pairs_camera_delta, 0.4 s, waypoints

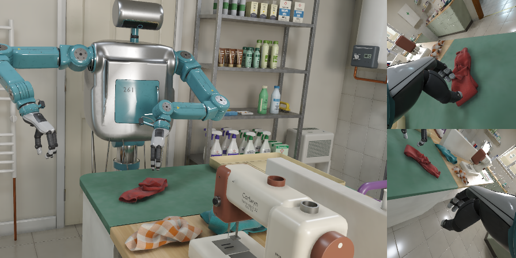R -508 80 1397, -8 97 21, 84 18 -51, 35, tips 15 22 124, 21 72 126, 4 72 126. L -145 136 1554, -7 98 19, -4 -19 98, 40, tips 15 -19 124, 21 -74 125, 4 -75 125. Base. Camera 1417, 7 -97 -21

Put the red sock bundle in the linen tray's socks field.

R: position x=+0 y=+0 z=+0 grip=-1 thumb thumb_x=+0 thumb_y=+0 thumb_z=+0 index index_x=+0 index_y=+1 index_z=+0 middle middle_x=+0 middle_y=+0 middle_z=+0 | L: position x=-7 y=+55 z=+22 rotation rx=+1.2 ry=+0.9 rz=+0.7 grip=+1 thumb thumb_x=+0 thumb_y=+0 thumb_z=+0 index index_x=+0 index_y=+0 index_z=+0 middle middle_x=+0 middle_y=+0 middle_z=+0 | base forward=+0 left=+0 turn_left=+0.0
